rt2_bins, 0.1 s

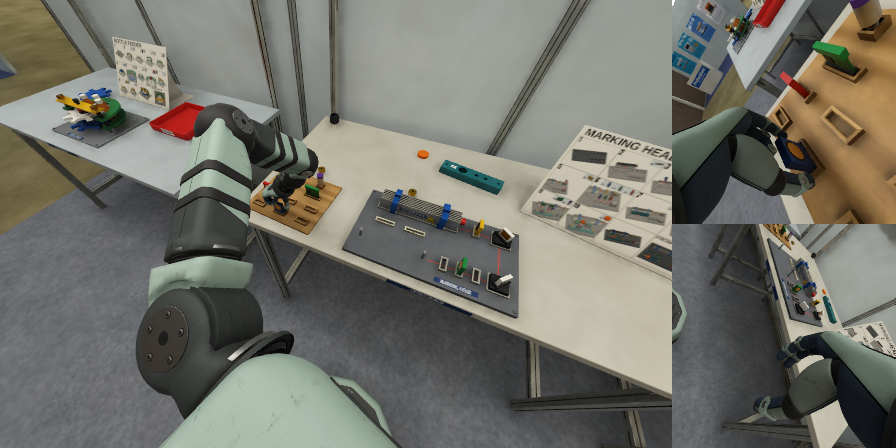R 322 -484 183, 0 0 -100, 58 82 0, 51, tips 12 8 104, 20 71 105, 5 71 105, -8 34 56. L 415 560 46, 0 0 -100, 21 -98 0, 34, tips 13 -7 104, 12 -71 105, 5 -37 62, -8 -33 55. Base. Head 40 52. Camera 111 48 654, 47 40 -78, 64 -76 0

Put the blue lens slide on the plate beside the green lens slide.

0 128 128 128 128 128 128 93 128 128 128 128 128 128 128 128 128 128 128 128 127 128 126 128 128 128 168 128 128 128 128 128 128 128 128 128 128 128 128 128 128 128 128 128
